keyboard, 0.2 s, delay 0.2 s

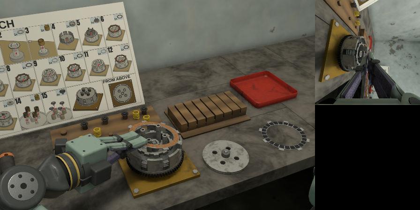R -59 434 493, 66 24 71, 16 -97 17, 1. Base. Camera 538, -1 57 82, 100 3 0

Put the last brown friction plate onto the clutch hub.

> f4 x1
